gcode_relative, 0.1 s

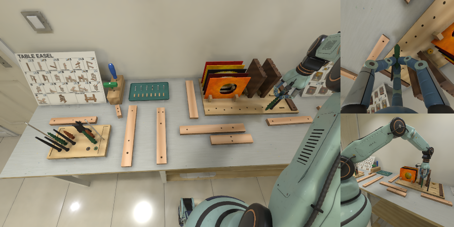R 535 -308 186, 0 0 -100, 97 26 0, 6, tips 0 -11 146, 9 5 146, -10 6 146. Base. Camera 41 213 742, 54 3 -84, 5 -100 0

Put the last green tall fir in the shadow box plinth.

G91 G1 X-17.8 Y15.7 Z2.7 A0.0 B0.0 C0.0 S0.0
